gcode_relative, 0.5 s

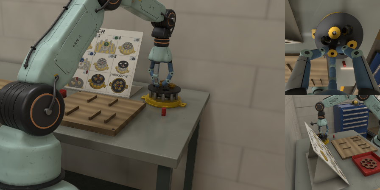R 464 -338 88, 0 -1 -100, -77 -64 0, 22, tips 0 -20 146, 17 9 146, -16 10 146. Base. Camera -703 -244 409, 95 -3 -31, -1 -100 6

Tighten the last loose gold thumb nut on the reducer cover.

G91 G1 X0.4 Y-1.0 Z-0.2 A0.1 B0.1 C-58.2 S24.1
M100 (thumb) 0.0 -13.5 4.7
M100 (index) 16.9 8.9 7.3
M100 (middle) -15.9 11.3 7.9
